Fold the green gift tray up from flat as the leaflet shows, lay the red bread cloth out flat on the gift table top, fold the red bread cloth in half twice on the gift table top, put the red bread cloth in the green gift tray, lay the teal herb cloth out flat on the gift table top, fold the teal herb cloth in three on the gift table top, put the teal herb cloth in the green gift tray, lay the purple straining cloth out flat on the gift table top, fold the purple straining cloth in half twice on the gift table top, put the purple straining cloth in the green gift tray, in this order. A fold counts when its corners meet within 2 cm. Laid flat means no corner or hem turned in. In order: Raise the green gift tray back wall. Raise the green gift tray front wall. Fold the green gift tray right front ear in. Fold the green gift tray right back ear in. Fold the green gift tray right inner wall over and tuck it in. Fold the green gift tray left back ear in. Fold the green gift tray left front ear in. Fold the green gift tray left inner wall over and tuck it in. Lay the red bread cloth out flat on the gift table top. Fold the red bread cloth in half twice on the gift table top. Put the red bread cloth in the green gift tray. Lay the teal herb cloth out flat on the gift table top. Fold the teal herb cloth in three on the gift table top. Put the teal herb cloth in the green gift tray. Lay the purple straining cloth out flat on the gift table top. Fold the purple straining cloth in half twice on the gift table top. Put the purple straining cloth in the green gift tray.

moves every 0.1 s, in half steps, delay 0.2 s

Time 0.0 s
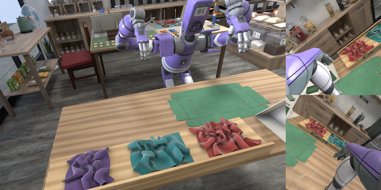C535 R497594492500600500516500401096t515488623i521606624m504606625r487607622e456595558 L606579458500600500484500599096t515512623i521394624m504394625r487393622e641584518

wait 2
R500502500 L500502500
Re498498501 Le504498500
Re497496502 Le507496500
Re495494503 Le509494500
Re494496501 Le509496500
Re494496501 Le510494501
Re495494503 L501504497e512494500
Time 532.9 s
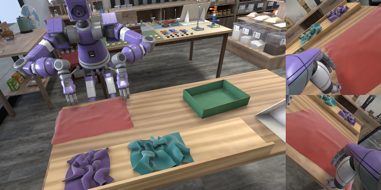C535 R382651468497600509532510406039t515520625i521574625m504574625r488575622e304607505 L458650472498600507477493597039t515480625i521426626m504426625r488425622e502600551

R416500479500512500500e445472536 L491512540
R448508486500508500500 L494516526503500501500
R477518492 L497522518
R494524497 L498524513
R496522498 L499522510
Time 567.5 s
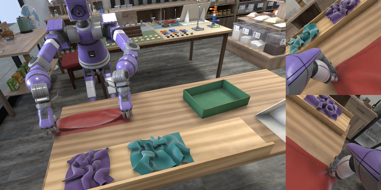C535 R377657409497599514522515404000t514543624i523548625m503549625r488547622e338600492 L465658433497599514478485596000t514458625i521449626m503451626r487453622e474600523

R501504495 L500504493
R501502497
hold
hold
hold
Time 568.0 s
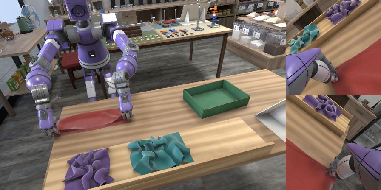C535 R377658408497599513522513403000t514543624i523548625m503549625r488547622e339600492 L465659431497599512478488597000t514458625i521449626m503451626r487453622e473601523

R500500496495500499500t502516494i497491496m501495498r500501500 L501500495496500500500t503481493i499511495m502506496r500499500
R502498492491500496500t502509497i497496498m501499499r500503500 L503498489493500500500t502488496i499507498m501503498r500498500
R502496492489500497500t501496500i499506500m501507500r500511501 L503498489492500498500t502501498i499495500m501495498r500492500
R502496492489500497500t501498500i499504500m500504500r500505500 L502498487492500498500t501501499i498500499m500498498r500495500
R503498494490500499500t501491500i499508499m500509500r500508500 L503500489492500498500t501507499i499494499m501493499r500491500
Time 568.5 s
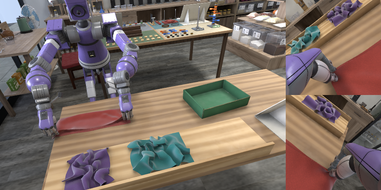C535 R377658407499600509522509403000t514543624i522549625m504549626r488548622e337601492 L465658430498600510478490597000t514458625i523448626m504450627r487452622e473601523

R502498492490500499500t501495500i499504500m500504500r500502499e487500501 L502498487492500498500t501504500i499498499m500496500r500497500
R502496492489500497500t501491500i499508500m500507500r500507499e487498501 L504500486492500498500t501509499i500492499m500492500r500493500e502496499
R500492493491500496500t500490500i500510500m500510500r500509500 L503496489492500498500t500511500i500490500m500490500r500490500
R499482503495500499500t500486500i500514500m500514500r500515500 L501480502493500500500t500514500i500486500m500486500r500487500
R496470514496500500500 L497466518495500499500t500513501i500487501m500487501r500489500
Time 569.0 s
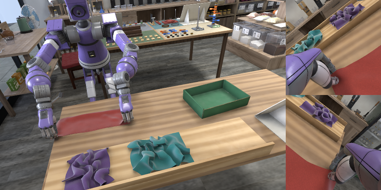C535 R378657404501600499522499403008t515535624i521558625m504558625r487558621e334602493 L466658426500600502478498597006t515464624i520443625m504442625r487443621e473601523

R496462516 L495458524495500499500r500490500
R493460520497500499500 L493456525496500500500m500496500
R490456531 L496456530496500500500
R482456545496500498500 L498454538495500499500
R480456550496500498500 L500454544495500499500
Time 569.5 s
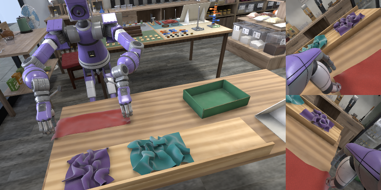C535 R377648408501600495522494403036t515521624i521572625m504572625r487573622e326601494 L465648430501600496478504597039t515480625i521426626m504426625r487426621e482599527

R481458548497500499500 L500458541495500499500
R489474529 L502476524
R496492509500500500500 L502492508
R500502500
L499500498
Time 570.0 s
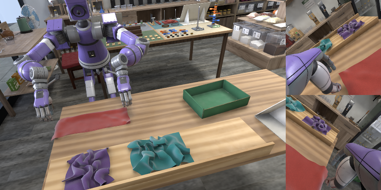C535 R373638418502600491522491403036t515521624i521572625m504572625r487573621e312599498 L465639439502600491478509597039t515481625i521426626m504426625r487425621e491597535

hold
R501500502 L501500502
R502500503 L502500503 B501499500
R501500506 L501502506 B503498500
R501500506 L502502508 B504498500
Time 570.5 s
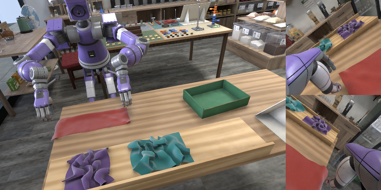C535 R373638418502600491522491403036t515521624i521572625m504572625r487573621e312600498 L465639439502600491478509597039t515481625i521426626m504426625r487425621e492597535

R502500508 L503500510 B505498500
R505500513 L505500513e510494510 B506497500
R506500515 L504500516e513494511 B507496500
R504500516e492496502 L504500516e512496514 B508495500
R504500519 L504500519 B509495500
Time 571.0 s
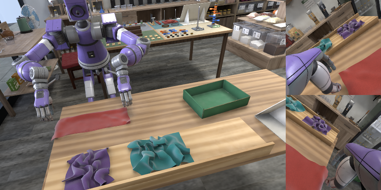C535 R373638418502600491522491403036t515521624i521572625m504572625r487573621e310600496 L466639439502600491478509597039t515481625i521426626m504426625r487425621e493597535

R506498519 L506500519 B509495500
R509504525 L508502523 B510495499
R508500526 L509500525 B511494499
R508500526 L509500527 B512493500
R508502526 L507500528 B512493500
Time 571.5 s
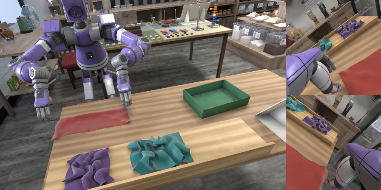C535 R373638418502600491522491403036t515521624i521572625m504572625r487573621e306600492 L466639439502600491478509597039t515481625i521426626m504426625r487425621e495597534

R509500527 L507500528 B513493500
R509500532 L510500529 B514492500
R511500531 L511500531 B514492500
R508502530 L508500530 B514492500
R510500533 L510500533 B515492500
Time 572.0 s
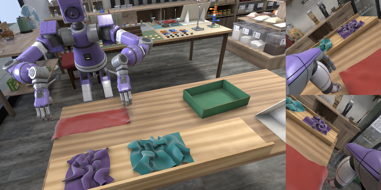C535 R373638418502600491522491403036t515521624i521572625m504572625r487573621e302601486 L466639439502600491478509597039t515481625i521426626m504426625r487425621e497597533

R512500533 L510502533 B515492499
R511500531 L511502531 B515492499
R510500533 L510500533 B515492500
R510500533 L511498535 B515491500
R509502532e496496500 L510500533 B515492500
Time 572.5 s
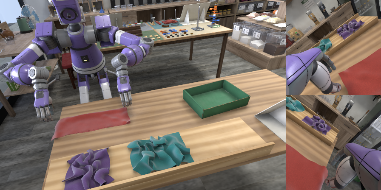C535 R373639418502600491522491403036t515521624i521572625m504572625r487573621e298602479 L465639439502600491478509597039t515481625i521426626m504426625r487425621e499596532

R510500533 L510500533 B515492500
R511498531 L511500531e512486530 B515492500
R511500531 L511500531 B514492499
R509500532 L508500530 B514492499
R509502532 L509502532 B513492500
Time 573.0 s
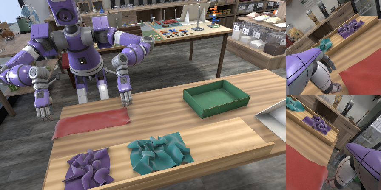C535 R373638418502600491522491403036t515521624i521572625m504572625r487573621e295602471 L466638439502600491478509597039t515481625i521426626m504426625r487425621e500594531

R511500528 L510500529500498500500 B513493500
R509500525 L508500526 B512494500
R508498526 L508500526 B512494500
R507500524 L507500524 B511494500
R505502520 L506500522 B510494500
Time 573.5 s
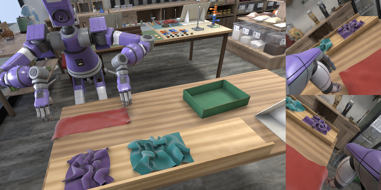C535 R373638418502600491522491403036t515521624i521572625m504572625r487573621e293603463 L466639439502600491477509597039t515481625i521426626m504426625r487425621e500592531

R506500519 L506500519 B509495500
R506498519 L506500519 B508495500
R506500515 L504500516 B507496500
R503500514 L503500514 B506496500
R504500511 L504500511 B506497500
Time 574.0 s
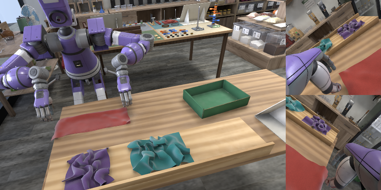C535 R373638418502600491522491403036t515521624i521572625m504572625r487573621e292604458 L466639439502600491477509597039t515481625i521426626m504426625r487425621e500590531

R503500510 L503500510 B505498499
R502502508 L501500506 B503499500
L503500505 B502499500
R502500503500498500500
hold
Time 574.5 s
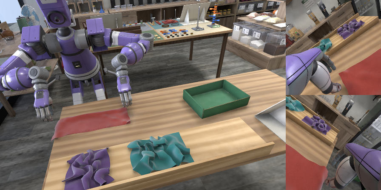C535 R373639418502600492522491403036t515521624i521572625m504572625r487573621e292605455 L465639439502600491477509597039t515481625i521426626m504426625r487425621e500589531

R500500500
hold
hold
R498504497498488497500m500501500r500501500 L474500499503514498500
R497506495496474493500t500499500i500501500m500502500r500502500 L446502498507528496500t500502500i500498500m500499500r500499500
R494508494495468491500 L435502498507536496500
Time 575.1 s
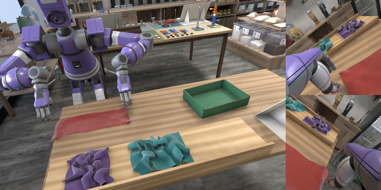C535 R373639418503600491523491403036t515521624i521572625m504572625r487573621e292605454 L465639439502600492478509597039t515481625i521426626m504426625r487425621e500588531

R496508493495470491500t500498500i500502500m500502500 L436504497507536496500m500499500
R497508495495470491500m500501500r500501500 L436504500507536496500m500499500r500499500
R497508495495470491500t500498500i500502500m500501500r500501500 L437504499507534496500t500501500i500499500m500498500r500498500
R496510493495468491500r500501500 L436502497509534495500
R496508493494468490500t500498500m500501500r500502500 L436502497509534495500t500502500i500498500m500498500r500498500
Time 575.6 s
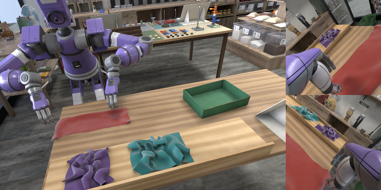C535 R373641416512599489548484414040t515519624i521574625m504575625r487575622e282604460 L448640439505600497510503599043t515482625i521424626m504424625r487424621e498592523

R496508493494470490500i500501500m500501500 L437504499507534496500e486504455
R496510493495470491500i500501500m500502500 L437504499507536496500m500499500
R496510493495470491500t500499500i500501500r500501500 L436502497507536496500
R496508493495470491500t500498500i500502500m500502500r500501500e487478505 L436502497507534496500t500501500i500499500m500499500r500499500
R496508493495470491500m500501500r500501500 L435502498507534496500
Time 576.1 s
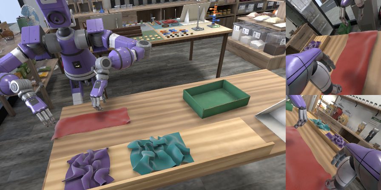C535 R372643414523597489569476432044t515518624i521576625m504576625r487577622e275601465 L431640438509600502542494591047t515484625i521422626m504422625r487422621e494594511

R496508493495470491500m500501500r500502500 L436504500507534496500t500502500i500498500m500498500r500498500
R496508493495468491500 L436506500509534495500m500499500
R495506491495470491500t500499500i500501500m500501500 L436502497507534496500t500502500m500499500
R498508492495470491500m500501500r500501500 L435502498507534496500i500499500m500499500
R498510492495468491500t500498500i500502500m500502500r500501500 L436502500507534496500i500499500r500499500
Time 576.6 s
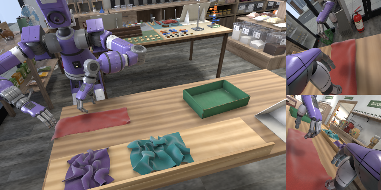C535 R371645413533594493583467455047t515516624i521578625m504578625r487579621e273597466 L414641438515599505568486572050t515486625i521421626m504420625r487420621e486596497

R499510494495468491500 L436502500507534496500t500501500m500499500
R499508494495468491500t500498500i500502500r500502500 L435502498507534496500t500502500i500498500m500499500r500498500e450494448
R499508494493468492500m500501500 L436502497507534496500m500499500
R498508492493468492500t500498500m500501500r500502500 L436502500509536495500m500498500
R498510492495470491500i500501500m500501500 L436502502509536495500
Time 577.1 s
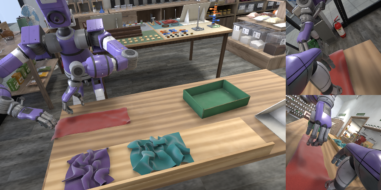C535 R371647411542591500589459482051t515514624i521580625m504580625r487580621e277603465 L397642438521598506586479546053t515488625i521419626m504419625r487418621e474597483

R498508492495470491500i500502500m500502500r500501500 L437504499506532494500m500499500
R498508492494470494500r500501500 L446512494506518487500
R498510492496470493500t500499500 L450520489507506480500
R498514492498476492500 L454526487504500475500
R497518495499484489500 L454528487506500474500
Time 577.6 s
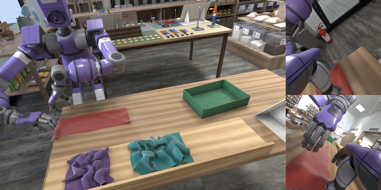C535 R371649409547588507588452507055t515512624i521582625m504582625r487582621e286610460 L382643438529596507593471522055t515488625i521418626m504418625r487418621e457596471

R496520498500494488500e516510496 L451526487506500474500
R496524500501500490500 L451526487506500474500
R497526499503500489500 L451528487504500475500
R498528501503500489500 L456528488504500475500
R497526499503500489500 L473530493503500482500
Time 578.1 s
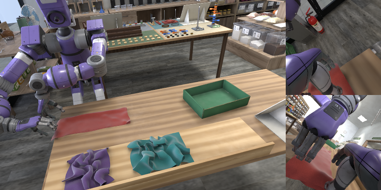C535 R370654409555582512580443518056t514512624i521582625m504582625r487582621e293613458 L369651434553584513582446518055t515488625i521418626m504418625r487418621e433594463

R497526499503500489500 L486532496502502487500
R499526498502500487500 L496536498501502490500
R497526499502500487500 L496536498501500490500
R497526499503500489500 L496534498501500490500e467522510
R497524499503500489500 L495532499501500490500e469522511
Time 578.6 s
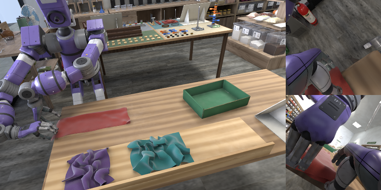C535 R370661408565575515573434517056t514512624i521582625m504582625r487582621e298619459 L365659432565575515573433516055t515488625i521418626m504418625r487418621e415596463

R498516501 L497520499e481512506
hold
hold
L500502500
Rt501497500i500502500m500502500r500503500 L502502499t500503500i500497500m500497500r500497500
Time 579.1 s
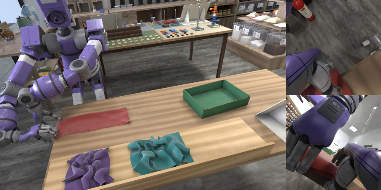C535 R369665408569571516569429516056t514512624i521582625m504582625r487582621e303622458 L364664432569571516569429516055t515488625i521418626m504418625r487418621e409599465

R503504501t501496500i500504500m500504500r500504500 L503504501t500504500i500496500r500496500
R507506500t500498500i500502500m500502500r500502500 L505508501t500503500i500497500
R508508502t500495500i500505500m500505500r500505500 L505510501t500505500i500495500m500495500r500495500
R508508502 L507510500
R511504503 L511506503
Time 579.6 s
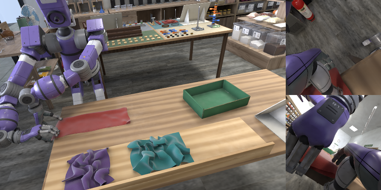C535 R370666409569571516569429516061t515509624i521585625m504585625r487586621e304622458 L364665432569571515569429516061t515491625i521415626m504415625r487414621e409600465

R516500504 L516502504
R518500503 L519500505
R518500503 L518500503
R518500503 L518498503
R515500503t500504500i500497500m500497500r500497500 L515498503t500499500i500502500m500503500r500503500
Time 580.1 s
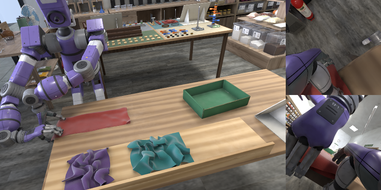C535 R374667410569571516569429516069t515505624i521589625m504589625r487590621e305623458 L368666433569571515569429516069t515495625i521411626m504411625r487411621e413601465

R507496500t500505500i500498500m500499500r500496500 L507496500t500497500i500504500m500504500r500504500
R497490499t500510500i500495500m500498500r500494500 L497492499m500505500r500505500
R492488498t500504500i500495500m500496500 L490488499t500497500i500504500m500505500r500505500
R492490498t500504500i500495500m500492500r500495500 L490488499t500495500i500506500m500505500r500505500
R495490499t500504500i500495500m500495500r500495500 L492490498t500490500i500504500m500505500r500505500
